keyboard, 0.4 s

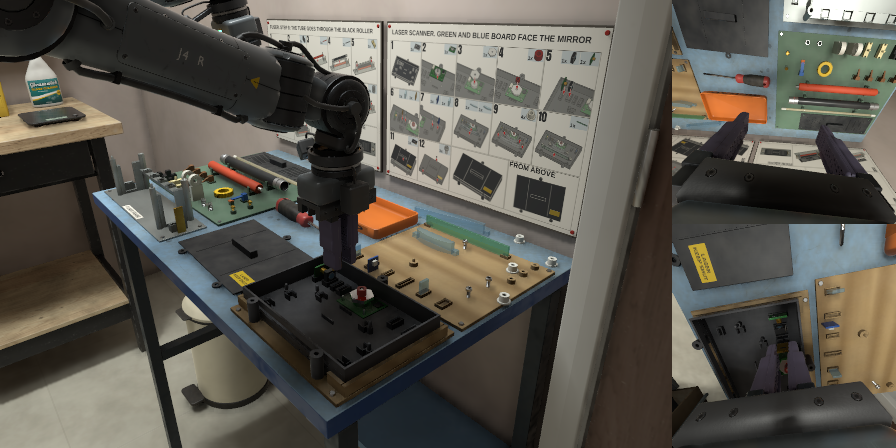R -6 326 611, 0 100 0, 78 0 63, 15. L -164 150 956, 16 98 10, -53 0 85, 94. Base. Camera 385, -1 41 91, 100 3 0

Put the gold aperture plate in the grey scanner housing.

R> a1 f3 x3
